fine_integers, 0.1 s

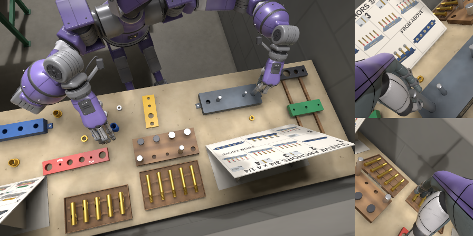R 481 -227 249, 0 0 -100, 100 0 0, 96, tips 15 -12 123, 21 106 124, 4 106 125, -13 107 122. L 530 403 110, 2 -1 -100, -86 50 -2, 12, tips 16 -33 124, 24 -58 126, 6 -61 126, -10 -43 55. Base. Camera 748 -120 920, -27 16 -95, 41 91 4
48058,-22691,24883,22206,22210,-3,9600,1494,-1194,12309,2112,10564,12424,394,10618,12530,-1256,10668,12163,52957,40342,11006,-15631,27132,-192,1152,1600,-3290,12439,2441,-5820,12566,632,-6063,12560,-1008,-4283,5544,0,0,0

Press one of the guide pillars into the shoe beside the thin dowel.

48005,-22731,24894,22201,22210,12,9600,1493,-1193,12310,2112,10562,12425,393,10616,12531,-1256,10666,12164,52935,40311,11315,-15639,27088,-233,0,1673,-3882,12237,2327,-5477,12420,647,-5661,12358,-1006,-4287,5537,-5,-1,1
